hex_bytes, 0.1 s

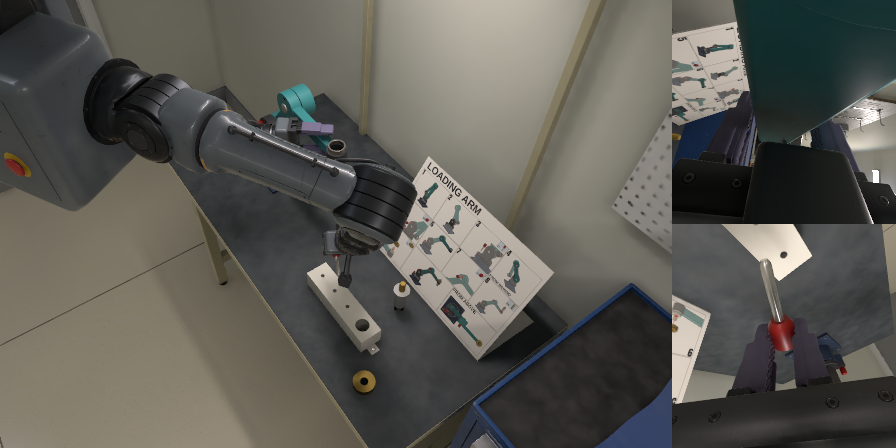R -3 1077 772, -22 86 46, -97 -16 -16, 21. L -20 919 976, 100 0 -6, 0 -100 0, 56. Base. Camera 1264, 0 79 62, 100 0 0

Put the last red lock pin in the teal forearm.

75D8708467DD7C9733FFF7FE7FD7F6800800800679800800800
